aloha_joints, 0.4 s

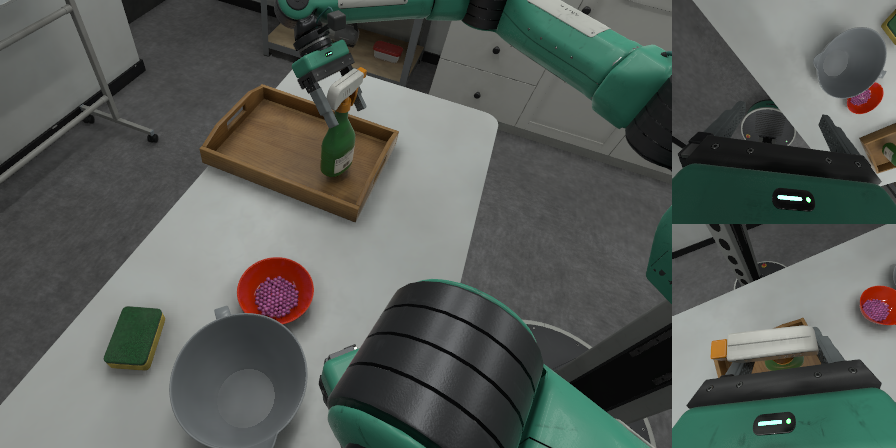R joints 94 84 -97 74 131 -111 58, 437 -599 196, -27 66 -70, 90 44 7, 77. L joints 99 2 -78 57 -89 105 -124, 685 -42 315, 0 0 -100, 0 -100 0, 110. Torso joints 551. Camera 759 -18 701, -31 -53 -79, -91 39 9
[1.728, 0.042, -1.362, 1.004, -1.553, 1.835, -2.160, 1.00, 1.648, 1.471, -1.699, 1.288, 2.287, -1.929, 1.014, 0.70, 0.551]

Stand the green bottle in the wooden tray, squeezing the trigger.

[1.728, 0.042, -1.362, 1.003, -1.553, 1.835, -2.160, 1.00, 1.596, 1.468, -1.714, 1.278, 2.291, -1.877, 0.977, 1.00, 0.552]
